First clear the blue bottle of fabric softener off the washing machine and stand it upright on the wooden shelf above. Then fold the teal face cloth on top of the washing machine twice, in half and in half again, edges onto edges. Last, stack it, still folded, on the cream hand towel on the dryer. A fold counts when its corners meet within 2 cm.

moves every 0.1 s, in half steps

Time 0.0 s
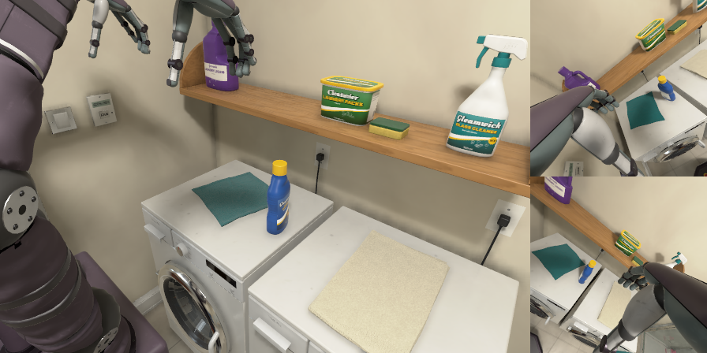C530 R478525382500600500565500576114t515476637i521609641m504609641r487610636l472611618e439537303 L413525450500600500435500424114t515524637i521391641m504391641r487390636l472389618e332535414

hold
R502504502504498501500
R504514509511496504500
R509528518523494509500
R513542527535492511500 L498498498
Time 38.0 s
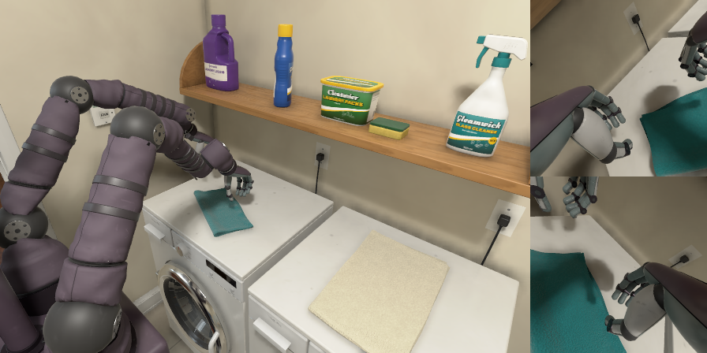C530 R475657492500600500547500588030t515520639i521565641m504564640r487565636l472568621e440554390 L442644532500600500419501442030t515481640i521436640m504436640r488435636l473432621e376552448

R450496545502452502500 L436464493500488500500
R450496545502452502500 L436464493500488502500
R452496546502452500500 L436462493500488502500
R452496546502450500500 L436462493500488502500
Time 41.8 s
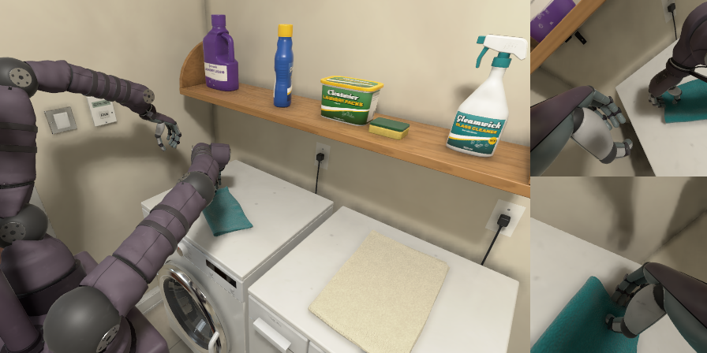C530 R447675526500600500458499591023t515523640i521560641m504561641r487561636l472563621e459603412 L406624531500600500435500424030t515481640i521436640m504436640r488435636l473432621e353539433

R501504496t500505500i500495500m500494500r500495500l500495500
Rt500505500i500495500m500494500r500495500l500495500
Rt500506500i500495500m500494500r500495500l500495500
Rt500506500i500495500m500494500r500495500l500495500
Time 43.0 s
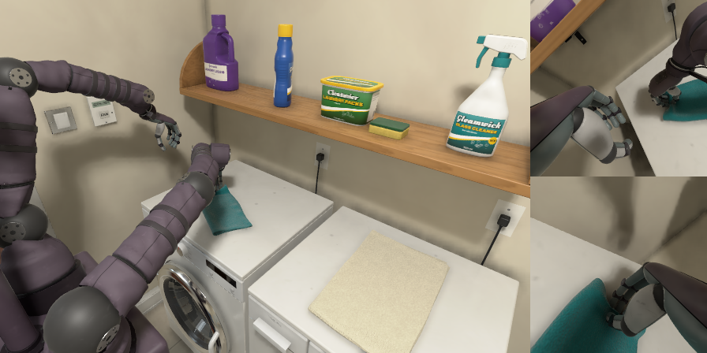C530 R447675527500600501458499591005t515525640i521546641m504545641r487543636l472545621e459603412 L406624531500600500435500424030t515481640i521436640m504436640r488435636l473432621e353539433

Rt502524493i498489494m501493496
Rt503537486i497483490m501490494
Rt504539484i497481490m501489494
R499506496
Rt503538484i494483491m501488494
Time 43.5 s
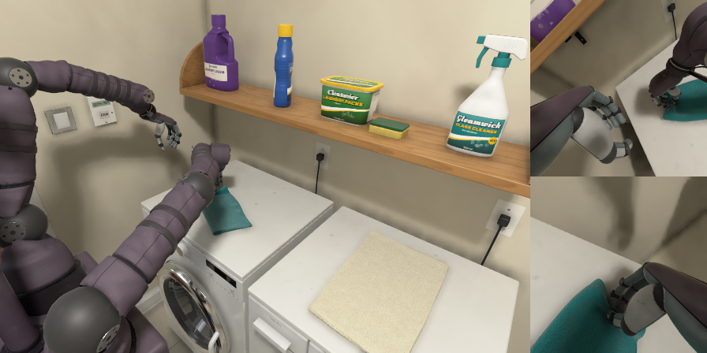C530 R447675527500600501458499591001t516529640i524544640m504545641r487543636l472545621e459603412 L406624531500600500435500424030t515481640i521436640m504436640r488435636l473432621e353539433

Rt503538484i494482490
Rt503538484m501487494
Rt504538484i495481490
Ri495480490
Rt504539484
hold
R499506496i495480489
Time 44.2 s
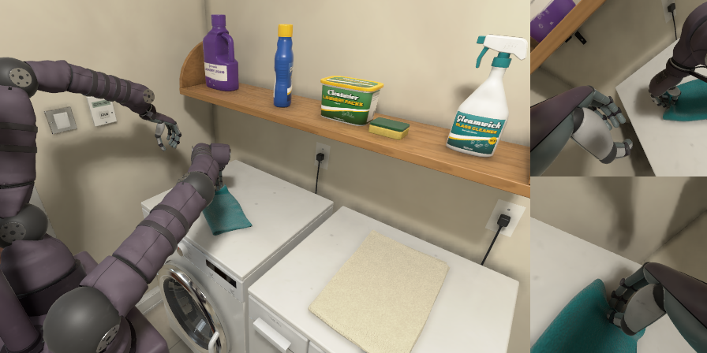C530 R447675527500600501458499591000t516529640i523544641m505544641r487543636l472545621e459603412 L406624531500600500435500424030t515481640i521436640m504436640r488435636l473432621e353539433

Rt503540483
hold
Ri496479489
hold
hold
Rt504540483
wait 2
R502492492
R505478487498500500500
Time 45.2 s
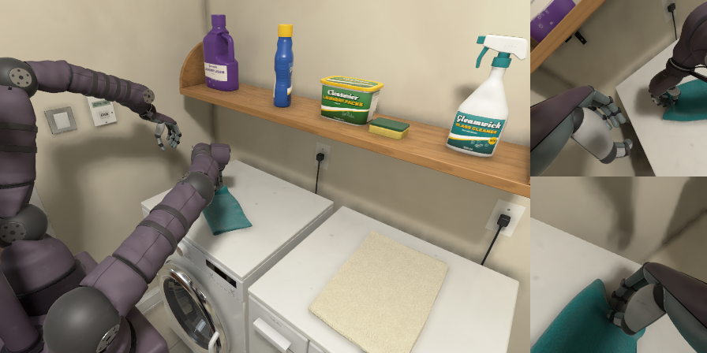C530 R447674526500600501458499591000t515529640i522545641m505544642r487543636l472545621e459602412 L406624531500600500435500424030t515481640i521436640m504436640r488435636l473432621e353539433

R509454475
R515432466
R522414451i495478488
R527406438
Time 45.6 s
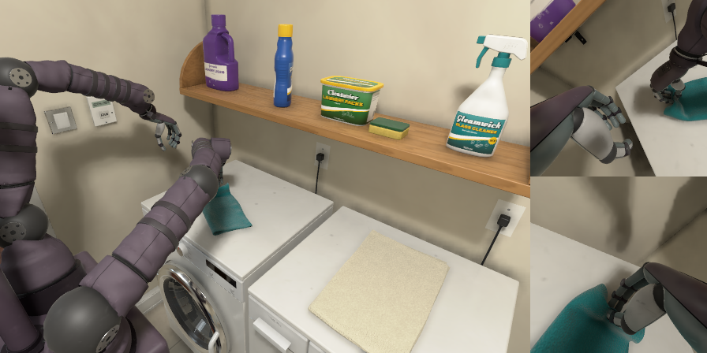C530 R449666522500600500458500591000t516529640i522545641m505545642r487543636l472545621e463595408 L406624531500600500435500424030t515481640i521436640m504436640r488435636l473432621e353539433

R534410423
R538418410
R544440399
R548462389
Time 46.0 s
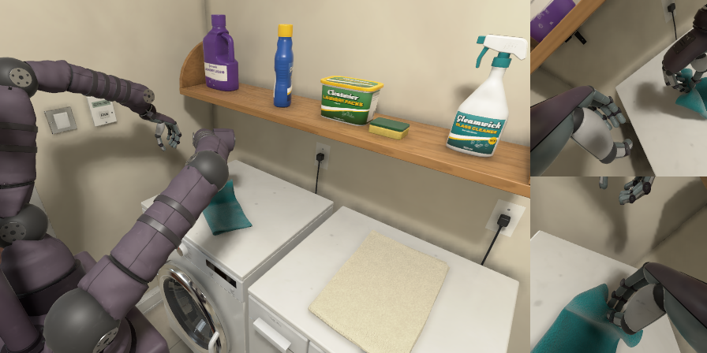C530 R455653508500600500458500591000t516529640i522545641m505545642r487543636l472545621e474576393 L406624531500600500435500424030t515481640i521436640m504436640r488435636l473432621e353539433

R551492386
R551518386e554456413
R548542391e550470422
R545556397e546482432
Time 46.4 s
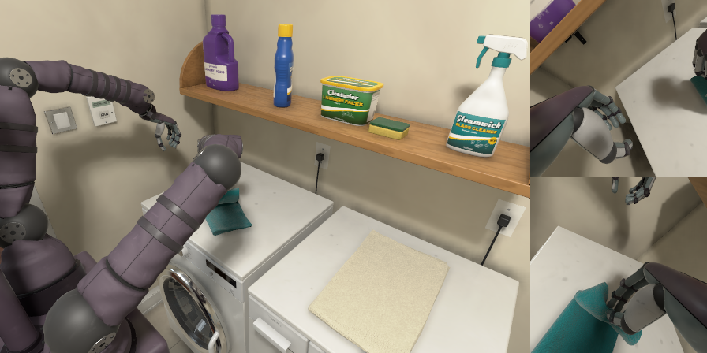C530 R462654493500600500458500591000t516529640i522545641m505545642r487543636l472545621e480571382 L406624531500600500435500424030t515481640i521436640m504436640r488435636l473432621e353539433

R540562410
R534562421
R527558434
R523552445
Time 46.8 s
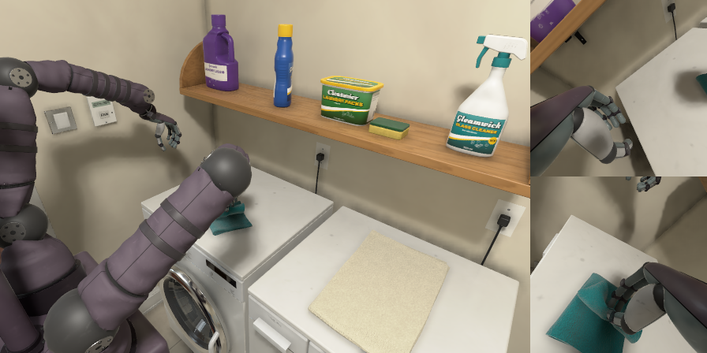C530 R468665479500600500458500591000t516529640i522545641m505545642r487543636l472545621e486569373 L406624531500600500435500424030t515481640i521436640m504436640r488435636l473432621e353539433

R516542458
R512530470
hold
R504508489
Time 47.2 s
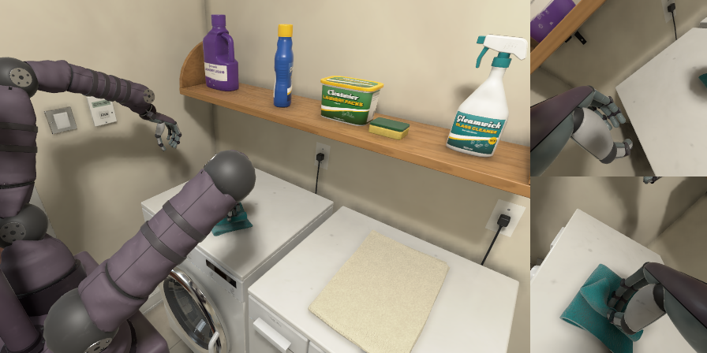C530 R470670475500600500458500591000t516529640i522545641m505545642r487543636l472545621e487569372 L406624531500600500435500424030t515481640i521436640m504436640r488435636l473432621e353539433

hold
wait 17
R501500496t503539483i495480489m500488493l500501500
R501500494t502526490i497491494m499498496r499508501l500508501
R502498492t500502497i500512499m499513499r499517501l500516501
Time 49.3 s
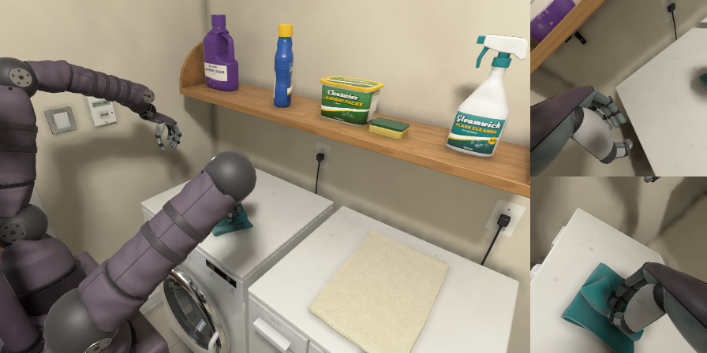C530 R470670475500600500458500591001t516529640i522545641m505545642r487544636l472546621e487569372 L406624531500600500435500424030t515481640i521436640m504436640r488435636l473432621e353539433

R502498490t499486499i500521499m499519499r500521501l499526500
R504496491t499481500i499519499m500522499r500520500l500519499
R504496491t499481501i498519499m500517499r501512499
R504496489t500493500i499508500m500507500l501504499
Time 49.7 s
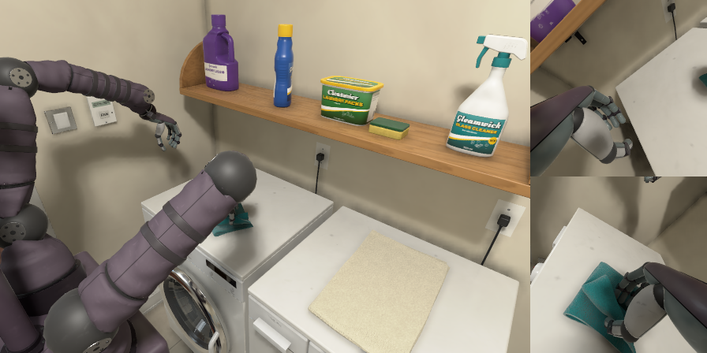C530 R471670474500600500458500591039t515514639i521567640m504569640r487568637l472571621e487569371 L406624531500600500435500424030t515481640i521436640m504436640r488435636l473432621e353539433

R504496489t500500501i500502501
Rt500503500i500500501m500501500r500498500l500499500
R501498494t501513499i500495499m500498500r500497500l500497500
Rt502520496i500490497m500495498r500496500l500496500
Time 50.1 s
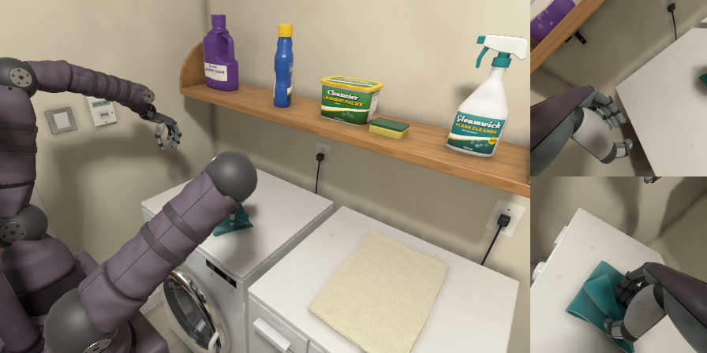C530 R472670472500600500458500591039t515516639i521570640m504571640r487568636l472571621e488568370 L406624531500600500435500424030t515481640i521436640m504436640r488435636l473432621e353539433

Rt501514497i500492498m500495499l500497500
Rt500505500i500496500m500496500r500496500l500496500
Rt499497501m500497501r500495500l500495500
Rt499496502
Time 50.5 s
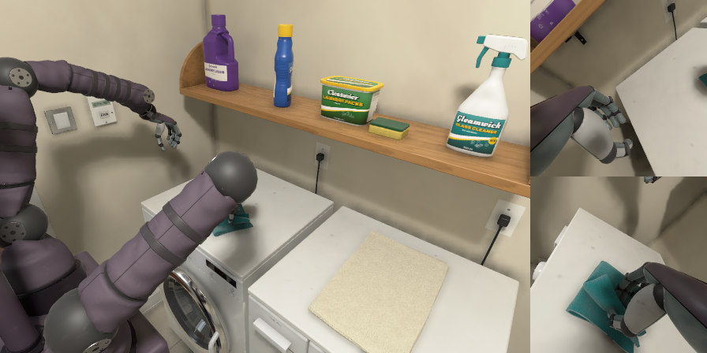C530 R472670472500600500458500591020t516529638i521562639m504565640r487563636l473566621e488568370 L406624531500600500435500424030t515481640i521436640m504436640r488435636l473432621e353539433

R502496492i500500501r500496500l500496500
R508494481t500497501l500497500
R515486464r500498500
R522472451m500499500l500498500
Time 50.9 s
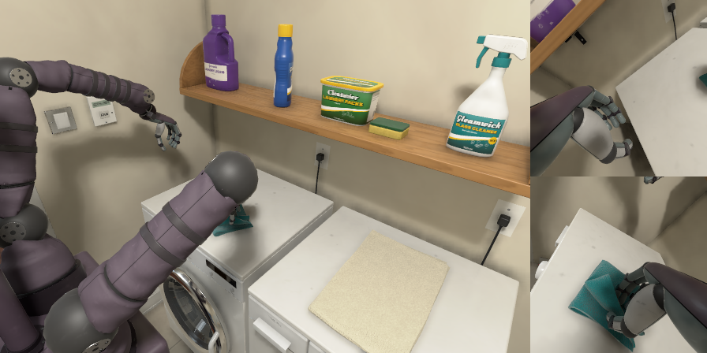C530 R472669470500600500458500591023t515525639i521563640m504564640r487559636l473562621e488567368 L406624531500600500435500424030t515481640i521436640m504436640r488435636l473432621e353539433

R516446462498500500500t500499500r500499500
R502416490494502499500t500499500
R480416537485500493500
R459438584472500486500t500490501i500507501m500507501r500511500l500512500
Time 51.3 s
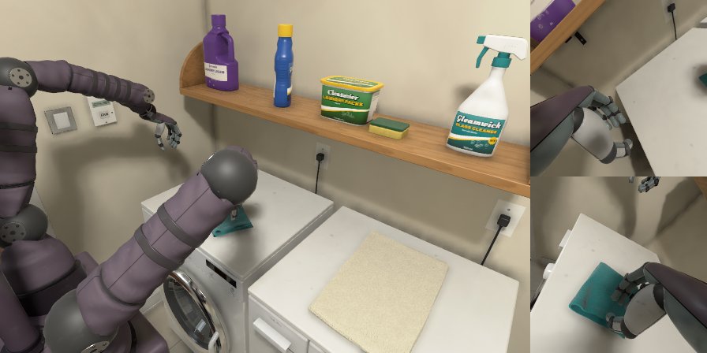C530 R474659467501600497458503591023t515524639i521562640m504563640r487558636l473560621e487563363 L406624531500600500435500424030t515481640i521436640m504436640r488435636l473432621e353539433

R448466610465500483500
R458486588470500486500i500506500r500510500
R476494550
Rl500501500
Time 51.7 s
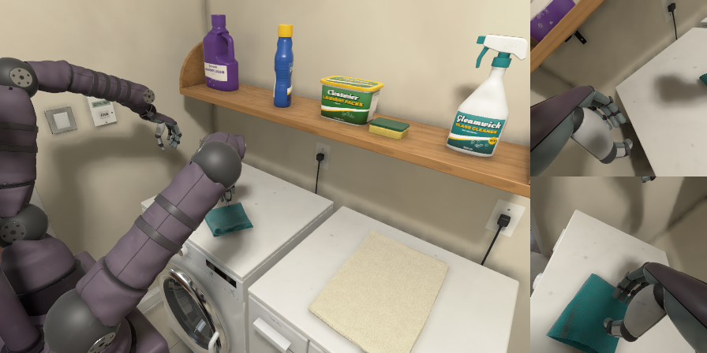C530 R468655481508598481459520589039t515515640i521569641m504569641r487570636l473572621e479568380 L406625531500600500435500424030t515481640i521436640m504436640r488435636l473432621e353539433

hold
hold
hold
R493510515496500497500
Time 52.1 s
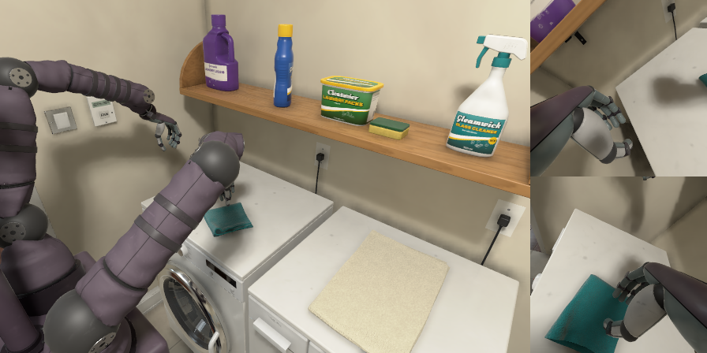C530 R468656482509598480459522589040t515514640i521570640m504569641r487570636l473573621e478569382 L406624531500600500435500424030t515481640i521436640m504436640r488435636l473432621e353539433

R483524533491498494500
R472544562484498491500
R464564577478496489500
R472578562482498490500
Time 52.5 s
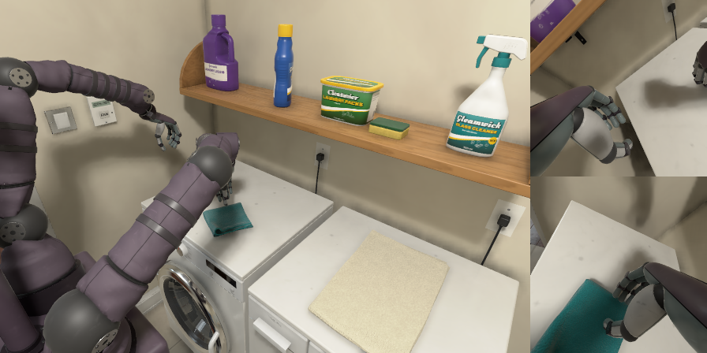C530 R463664492513595471459532585040t515514640i521570640m504569641r487570636l473573621e471580397 L406625531500600500435500424030t515481640i521436640m504436640r488435636l473432621e353539433

R483582533
R494566509
R498544498
R501524496
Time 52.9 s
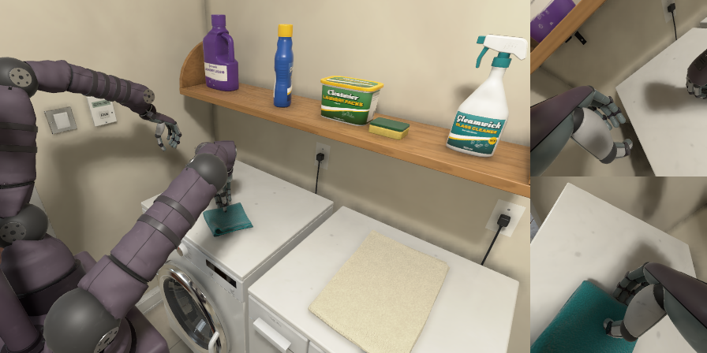C530 R463672493515594469460535585040t515514640i521570640m504569641r487570636l473573621e470584400 L406624531500600500434500424030t515481640i521436640m504436640r488435636l473432621e353539433

hold
hold
hold
hold
R501500494t500507500i500495500m500494500r500494500l500494500
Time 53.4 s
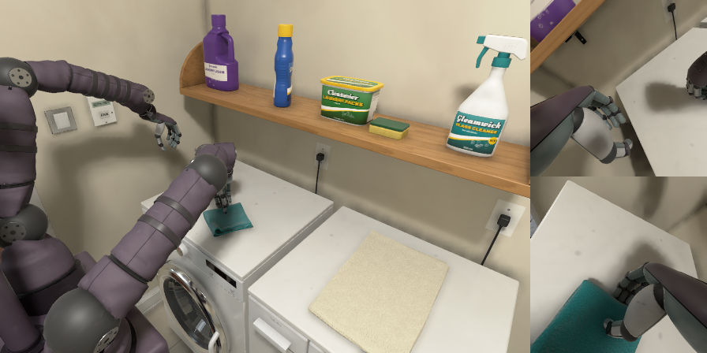C530 R463673493515594469460534585040t515514640i521570640m504569641r487570636l473573621e470584401 L406624531500600500435500424030t515481640i521436640m504436640r488435636l473432621e353539433

R502500492t500513500i500488500m500488500r500488500l500488500
R504500491m500488500r500488500l500488500
R504500491t500507500i500492500m500493500r500494500l500493500
R504502491t501513496i500494498m500496498r500495500l500495500
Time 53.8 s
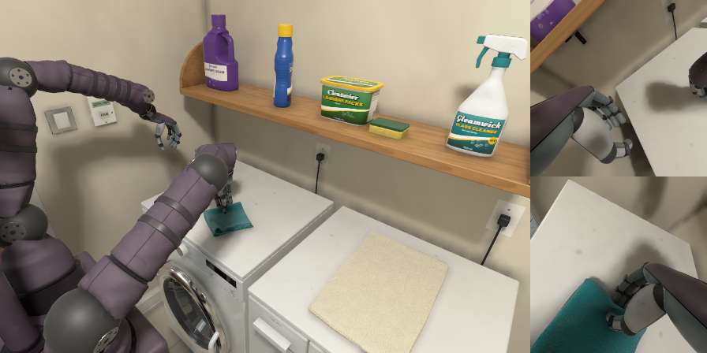C530 R463674492515594469460534585017t515525640i521557640m504557641r487558636l473560621e470584400 L406624531500600500435500424030t515481640i521436640m504436640r488435636l473432621e353539433

R504502491t502527491i499487495m500493497r500495500l500495500
R504502491t503536485i499483492m500490495
R504502491t503530488
R504502491t503527489i499485494m500492497r500498500l500498500
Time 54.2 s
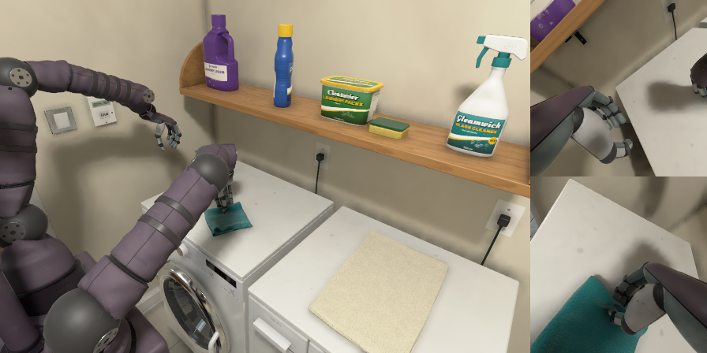C530 R464674491515594469460534585005t515534638i521555639m504555639r487553636l473556621e471583399 L406624531500600500435500424030t515481640i521436640m504436640r488435636l473432621e353539433

R504504489t503524491i499486495r500498500
R504504489t502522492i499487495m500492498r500497500l500498500
R504506489t502519493i499488496m500493498l500498500
R504504489t501515496i499490497m500494499r500498500l500498500
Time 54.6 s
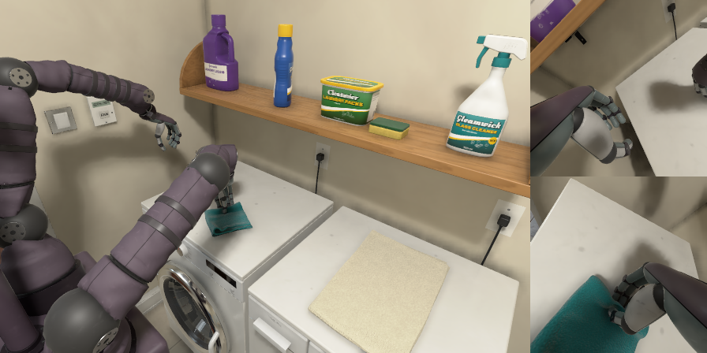C530 R464674490515594470460534585006t515534638i521555640m504555640r487551636l473553621e471583398 L406624531500600500435500424030t515481640i521436640m504436640r488435636l473432621e353539433

Rt501511497i499492498m501495499
Rt501509498i499494498m501496499l500499500
R502506492t500507498i499495498r500498500l500499500
Rt500505499i500496499m500497499
Rt500503499i500497499
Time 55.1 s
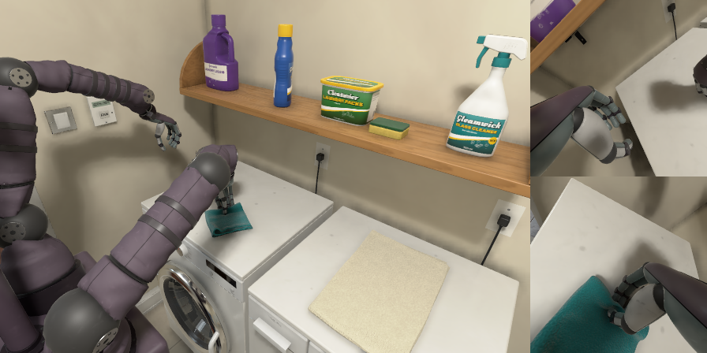C530 R464674490515594469460534585007t515532639i521555640m504554640r487549636l473551621e472582398 L406624531500600500435500424030t515481640i521436640m504436640r488435636l473432621e353539433

Rt500503500i500498500m500498500
Rt500502500
R501502494t500502500m500499500
R503490495502500502500i500499500
R504472493504500503500t500502500
R504446493509500506500
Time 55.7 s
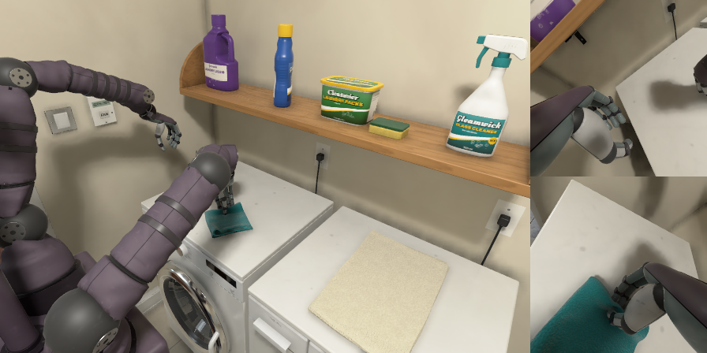C530 R464673489514594470459533585009t516530640i521555641m504554641r487548636l473551621e472582397 L406625531500600500435500424030t515481640i521436640m504436640r488435636l473432621e353539433

R501418494513500507500l500499500
R498390500518500510500e521456453
R497370504522500513500
R499356506526500513500
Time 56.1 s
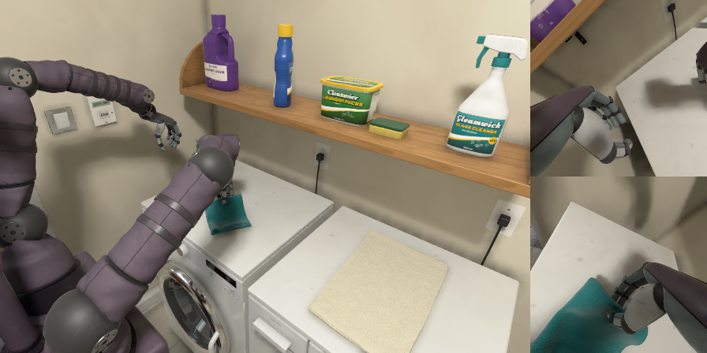C530 R464659490510597478458524587010t516530640i521555641m504554641r487548636l473550621e475575391 L406624531500600500435500424030t515481640i521436640m504436640r488435636l473432621e353539433

R504352501528502514500
R526374472524510511500
R553404439519518508500
R579442410513526505500
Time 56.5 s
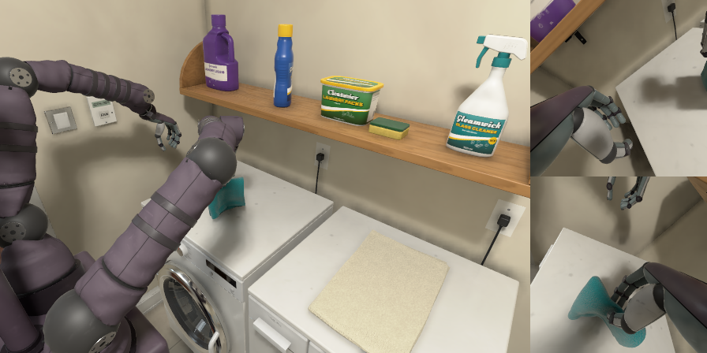C530 R467639488504600491460510591010t515530640i521555641m504554641r487548636l473550621e478565379 L406624531500600500435500424030t515481640i521436640m504436640r488435636l473432621e353539433

R593470392507530504500
R598488385504532501500
R601494381502532500500
R601496381502532500500
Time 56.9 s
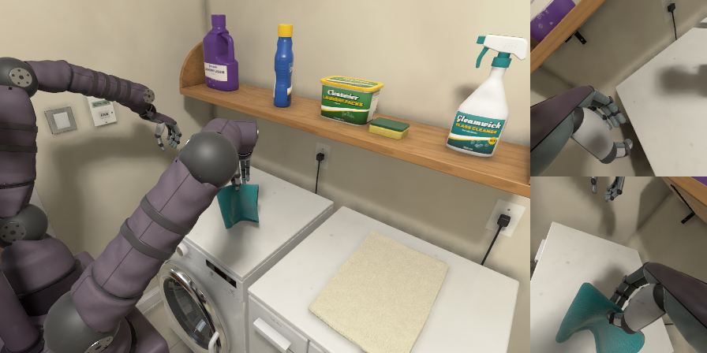C530 R481635472502600495476506597010t515530640i521555641m504554641r487548636l473550621e480555361 L406624531500600500435500424030t515481640i521436640m504436640r488435636l473432621e353539433

R601498379500532500500
R601498381500532500500e492468407
R601498381500532500500
R601498381502534500500
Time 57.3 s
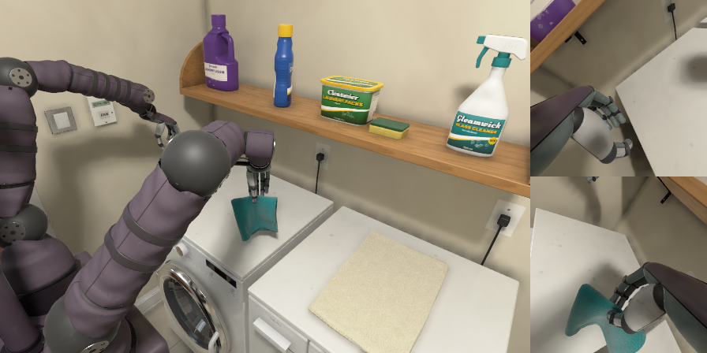C530 R499635451501600495495505600010t515529640i521555641m504554641r487548636l473550621e478548342 L406624531500600500435500424030t515481640i521436640m504436640r488435636l473432621e353539433

R599498381502534500500
R599498381500534498500
R599496381500532498500
R601496381500532498500
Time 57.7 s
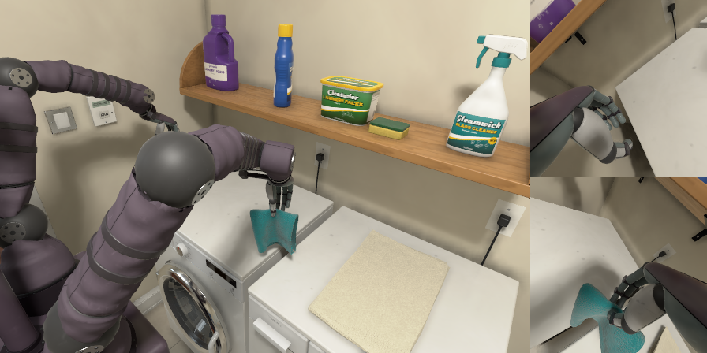C530 R512635436500600496511504599010t515529640i521555641m504554641r487548636l473550621e474545334 L406624531500600500435500424030t515481640i521436640m504436640r488435636l473432621e353539433

R601496379502532500500
R601498379502532500500
R599498381502532500500
R599498381500532500500
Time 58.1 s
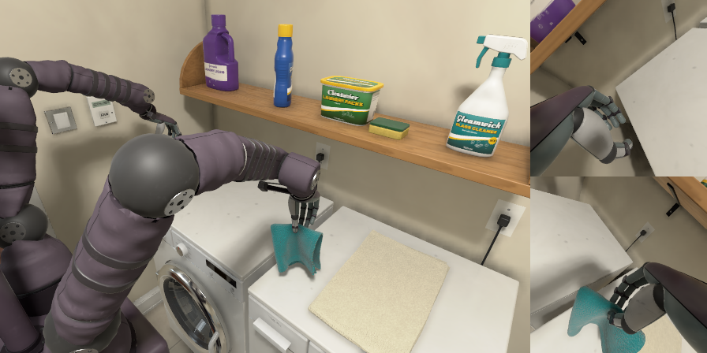C530 R528635417500600498528502596010t515529640i521555641m504554641r487548636l473550621e471543327 L406624531500600500435500424030t515481640i521436640m504436640r488435636l473432621e353539433

R599496381500532498500
R599496381500532498500
R601496381502534498500
R599498381502534500500
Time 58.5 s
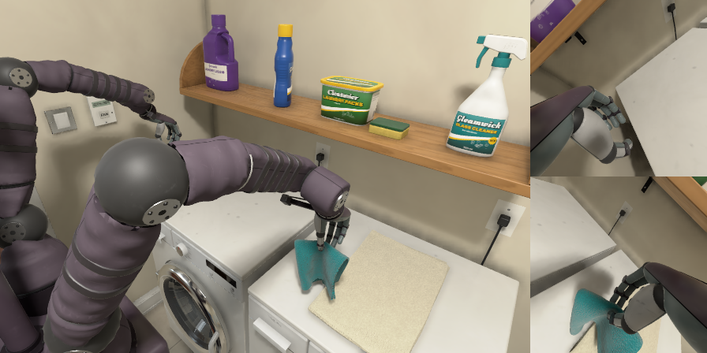C530 R546635397500600499546501589010t515530640i521555641m504554641r487548636l473550621e470543322 L406624531500600500435500424030t515481640i521436640m504436640r488435636l473432621e353539433

R599498381502532500500
R596498384500532500500
R591496390500530498500
R575496411500524498500
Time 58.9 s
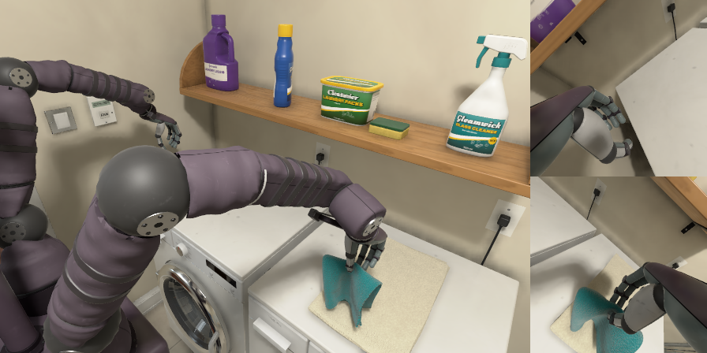C530 R561635379499600499560501580009t515530640i521555641m504554641r487548636l473550621e472545319 L407624531500600500435500424030t515481640i521436640m504436640r488435636l473432621e353539433

R554496431500518498500
R530498459
R514498478
hold
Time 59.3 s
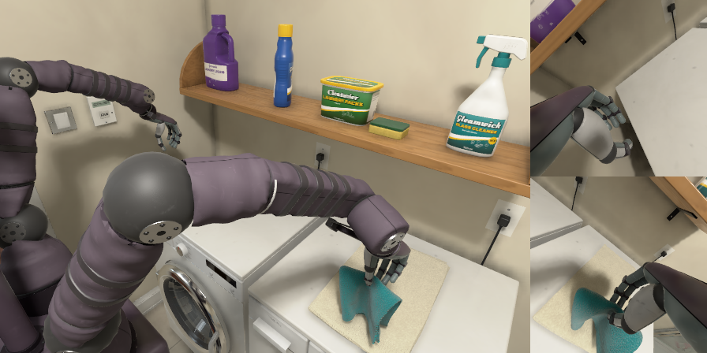C530 R566635373500600500565501576009t515530640i521555641m504554641r487548636l473550621e473545319 L407624531500600500435500424030t515481640i521436640m504436640r488435636l473432621e353539433

hold
hold
hold
hold
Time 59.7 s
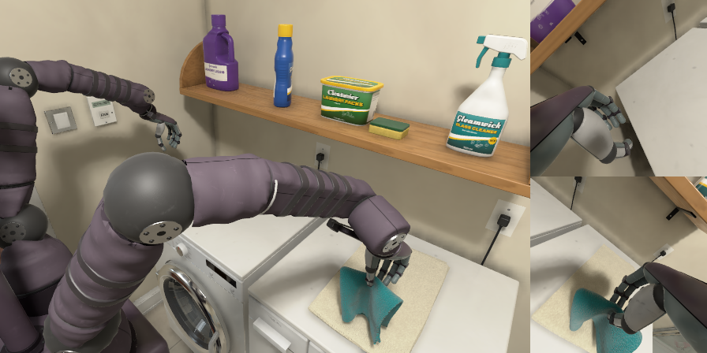C530 R567635373500600499565501576009t515530640i521555641m504554641r487548636l473550621e473546319 L407624531500600500435500424030t515481640i521436640m504436640r488435636l473432621e353539433

hold
hold
R496498501
hold
